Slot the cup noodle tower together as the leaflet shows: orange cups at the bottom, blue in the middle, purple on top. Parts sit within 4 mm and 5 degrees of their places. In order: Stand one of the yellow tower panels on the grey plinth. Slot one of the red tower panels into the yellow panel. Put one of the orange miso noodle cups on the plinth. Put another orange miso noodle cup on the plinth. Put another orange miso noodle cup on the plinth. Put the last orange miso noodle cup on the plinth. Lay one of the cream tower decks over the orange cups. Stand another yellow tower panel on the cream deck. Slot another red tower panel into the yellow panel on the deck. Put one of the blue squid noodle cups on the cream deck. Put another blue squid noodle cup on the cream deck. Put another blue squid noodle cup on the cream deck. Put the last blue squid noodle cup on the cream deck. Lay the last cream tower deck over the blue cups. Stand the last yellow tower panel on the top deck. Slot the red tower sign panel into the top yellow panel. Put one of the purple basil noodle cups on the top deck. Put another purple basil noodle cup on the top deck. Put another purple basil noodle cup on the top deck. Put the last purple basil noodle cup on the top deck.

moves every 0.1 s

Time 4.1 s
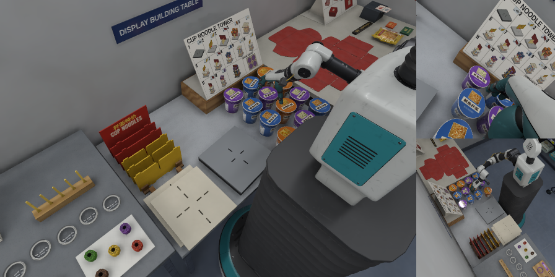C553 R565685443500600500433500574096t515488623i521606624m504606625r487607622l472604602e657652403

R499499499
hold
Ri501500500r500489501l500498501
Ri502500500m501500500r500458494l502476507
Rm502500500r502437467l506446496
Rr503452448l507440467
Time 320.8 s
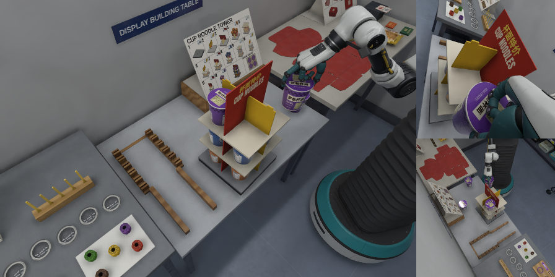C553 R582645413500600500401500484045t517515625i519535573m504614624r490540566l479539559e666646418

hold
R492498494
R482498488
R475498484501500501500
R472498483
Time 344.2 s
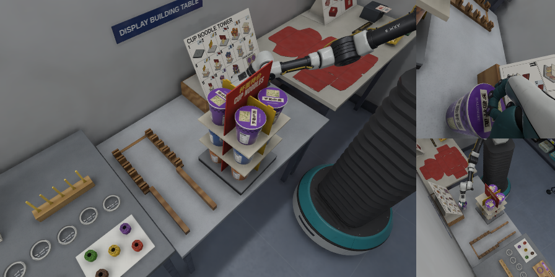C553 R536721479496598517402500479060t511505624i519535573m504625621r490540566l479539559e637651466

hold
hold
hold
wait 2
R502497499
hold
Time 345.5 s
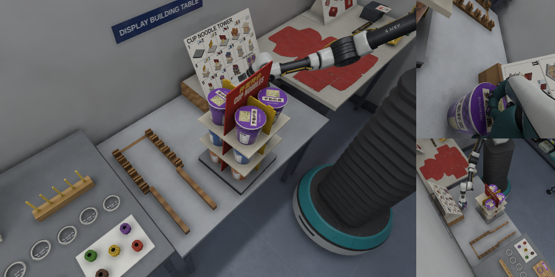C553 R536722479496598517402500479049t513511624i519535573m504616624r490540566l479539559e637651466

Rt501508500m500489502
Rt502511500
Rt503515499
Rt503518499m500492502
Rt503519498
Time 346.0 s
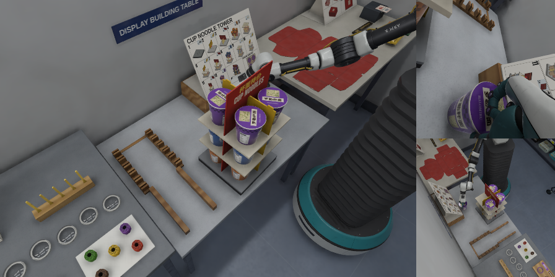C553 R536722479496598517402500479046t516515625i519535573m503615623r490540566l479539559e637651466

hold
hold
hold
R501495499
R501491499
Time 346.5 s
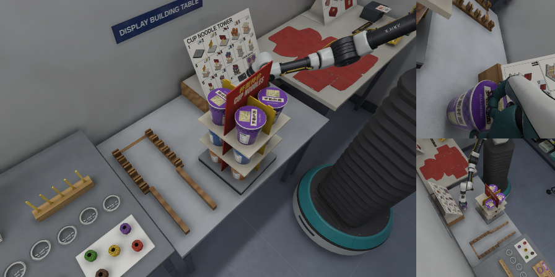C553 R536721479496598517402500479045t518516625i519535573m503617623r490540566l479539559e637651466

R501483499
R501475499500498500500
R500466496500493500500
R500461493500487500500
R499460489500483500500
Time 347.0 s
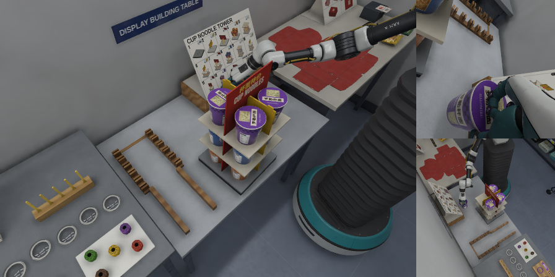C553 R536706477493598517406500466045t518516625i519535573m503617623r490540566l479539559e640649474

R498462486500482499500
R498462483499482500500
R500463483499482500500
R503464485500481499500
R503462486500481500500
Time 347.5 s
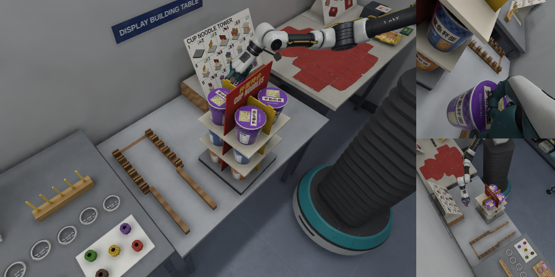C553 R535687469489598514423501436045t518516625i519535573m503617623r490540566l479539559e637643480

R504462488499481500500
R506463489499481499500
R507463491500482499500
R508463491500482500500
R508464491499481500500
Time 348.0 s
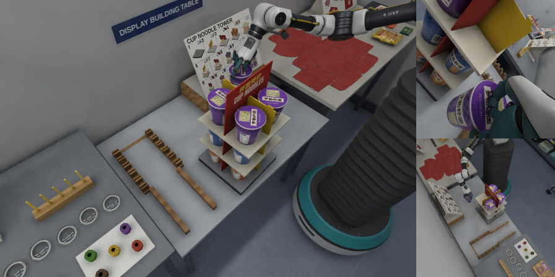C553 R537670464485598510447501415044t518516625i519535573m503617623r490540566l479539559e633634485

R509466491499481499500
R511468489500482499500
R511469487500482500500
R511470486499482500500
R511472485499482500500
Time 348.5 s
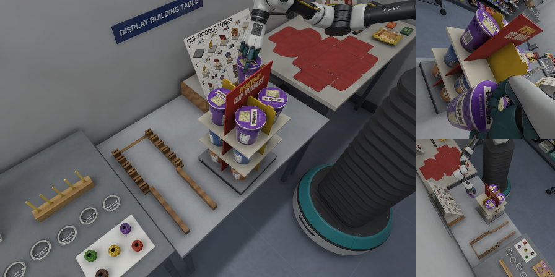C553 R542654458483598504479500402044t518516625i519535573m503617623r490540566l479539559e628628484

R510476482499482500500
R508480480500484499500
R506485482500488499500
R505490487500491500500
R504494494
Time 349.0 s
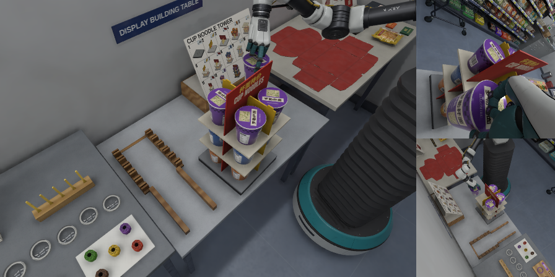C553 R545645449483598499507500400044t518516625i519535573m503617623r490540566l479539559e622626476

R502497498
R502498500
hold
R500498498
R494498492
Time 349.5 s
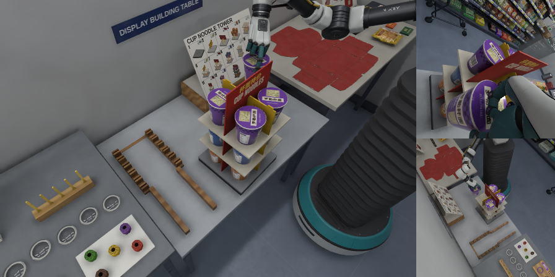C553 R545645448483598499506500400044t518516625i519535573m503617623r490540566l479539559e622626475

R488498485
R486499477
R486499471
R486499469
R487499469500500500500
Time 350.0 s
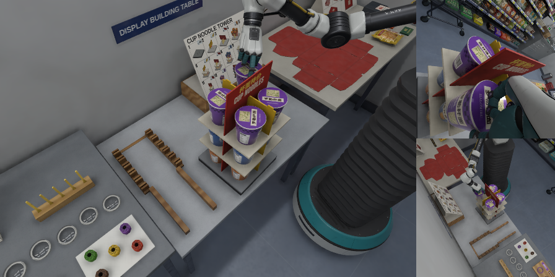C553 R536646434483599499506500400044t518516625i519535573m503617623r490540566l479539559e614623459

R488502472
R489504477
R494508487
R499510495
R502507499
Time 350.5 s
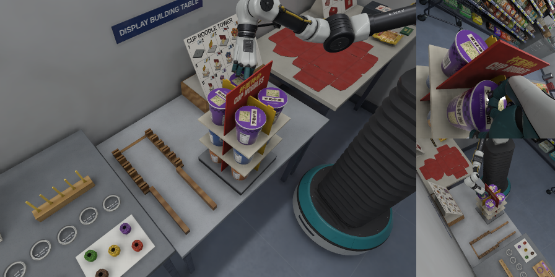C553 R532650426484599499506500400044t518516625i519535573m503617623r490540566l479539559e611620448

hold
hold
hold
Rt497493500m500508498
Rt495480499m500511496
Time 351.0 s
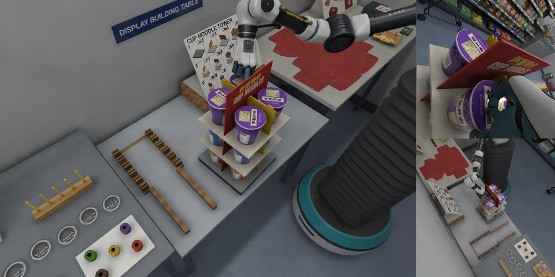C553 R532650426483599499506500400049t516514625i519535573m503621622r490540566l479539559e612620448

Rt496479498m500513494
Rm500505498
Rt499500500m501498502
Rt500506501m501493504
Rt500507501
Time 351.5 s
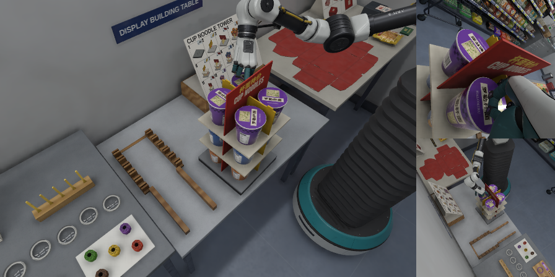C553 R532651426483599499506500400064t513501624i519535573m504624621r490540566l479539559e612621448

Rm500498501
Rm500501499
R502498500t500501500
hold
Rm500501500
hold
R502494499
R502489500
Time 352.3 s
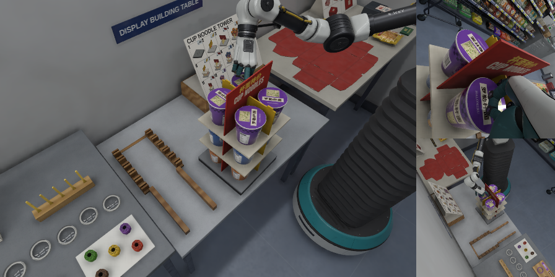C553 R532649426483599499506500400061t513504624i519535573m504625621r490540566l479539559e611620448

R502483500
R502479499
R502478499
R502481499
R502488500
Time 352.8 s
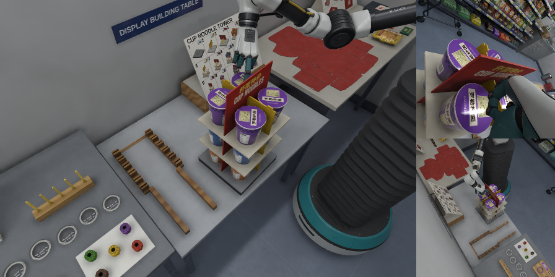C553 R532640426483599499506500400061t513504624i519535573m504625621r490540566l479539559e610616448

hold
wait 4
R503498499
hold
hold
hold
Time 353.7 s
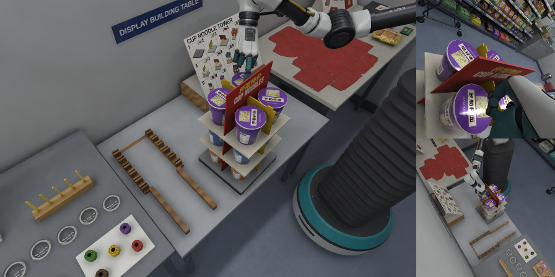C553 R532640426483599499506500400061t513504624i519535573m504625621r490540566l479539559e610616448

R508494510t502489500i501509531m502475504
R514489522t502484499i503535553m502481505
R520485533i503568543m502489502
R524482540i503557518
R526480544i502533499
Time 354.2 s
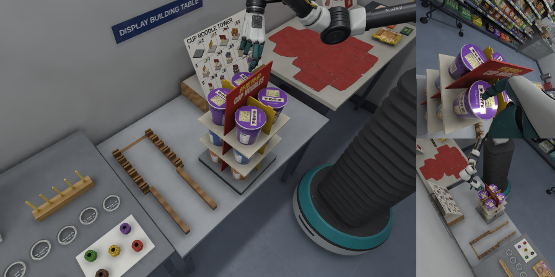C553 R538636437483599499506500400093t515489623i522587627m506606625r490540566l479539559e614620462

R526481544i501510498
R524481541i500504499
R522482538
R518485530
R514489520
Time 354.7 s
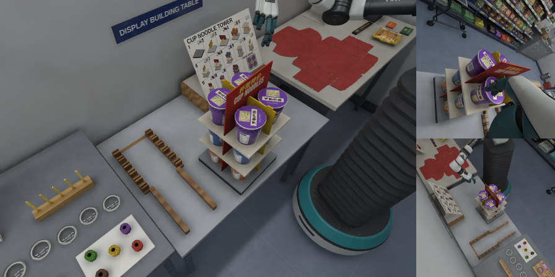C553 R551626461483599499506500400096t515488623i524606624m507607625r490540566l479539559e623615486

R508494509
R503497502
hold
hold
hold
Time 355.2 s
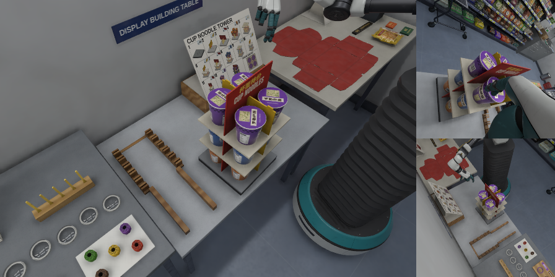C553 R552625464483599499506500400096t515488623i524606624m507607625r490540566l479539559e624614488

hold
hold
hold
hold
hold
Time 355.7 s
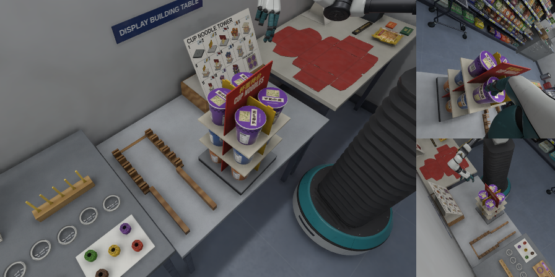C553 R552625464483599499506500400096t515488623i524606624m507607625r490540566l479539559e624614488

hold
hold
hold
hold
hold
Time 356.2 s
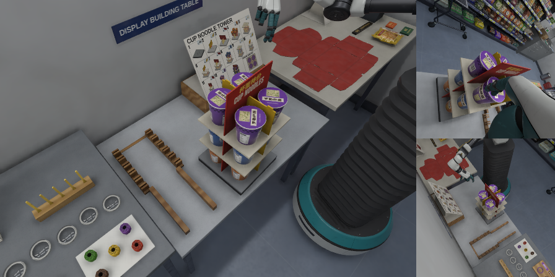C553 R552625464483599499506500400096t515488623i524606624m507607625r490540566l479539559e624614488

done
